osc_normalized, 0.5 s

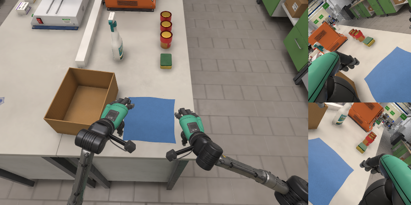R 463 27 147, 30 7 -95, 93 20 31, 96, tips 15 -12 123, 21 106 124, 4 106 125, -13 107 122, -28 104 102. L 478 238 186, 30 -9 -95, -90 29 -31, 96, tips 15 12 123, 21 -106 124, 4 -106 125, -13 -107 122, -28 -104 102. Camera 142 138 832, 54 -1 -84, 2 -100 2

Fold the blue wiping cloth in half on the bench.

[-0.167, 0.107, -0.367, -0.092, 0.424, 0.030, -1.00, 0.000, 0.000, 0.000, 0.000, 0.000, 0.000, 0.000, 0.000, 0.000, 0.000, 0.000, 0.000, 0.000, 0.000, 0.000, -0.199, 0.084, -0.542, 0.122, 0.420, 0.033, -1.00, 0.000, 0.000, 0.000, 0.000, 0.000, 0.000, 0.000, 0.000, 0.000, 0.000, 0.000, 0.000, 0.000, 0.000, 0.000]
